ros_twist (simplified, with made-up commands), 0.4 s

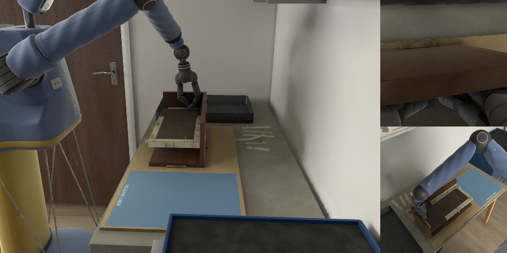R 703 237 145, 17 -2 -99, 98 -12 17, 0, tips 0 -7 175, 15 8 178, -15 3 175. Base. Camera 815 -1462 649, -6 94 -34, 100 7 0

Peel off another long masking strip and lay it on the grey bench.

twist: {linear: {x: -0.008, y: 0.000, z: 0.000}, angular: {x: 0.00, y: 0.00, z: 0.00}}
gripper: {position: 0.000}
thumb: {thumb_x: 0.000, thumb_y: 0.003, thumb_z: -0.001}
index: {index_x: 0.000, index_y: -0.003, index_z: -0.002}
middle: {middle_x: 0.000, middle_y: -0.003, middle_z: -0.001}
cmd_vel: {linear: {x: 0.000, y: 0.000}, angular: {z: 0.000}}
